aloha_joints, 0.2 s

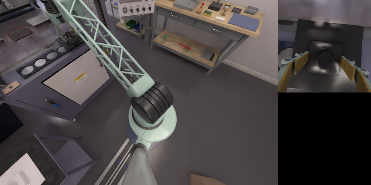R joints 19 67 41 1 63 -8, 1105 -360 956, 16 -4 -99, -20 -98 0, 115. Torso joints 155. Base. Camera 10 154 1564, 21 -40 -89, -88 -47 0
[0.329, 1.176, 0.707, 0.021, 1.094, -0.138, 0.65, 0.155, 0.000, 0.000, 0.000]

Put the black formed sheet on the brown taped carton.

[0.330, 1.151, 0.709, 0.020, 1.121, -0.138, 0.55, 0.155, 0.000, 0.000, 0.000]
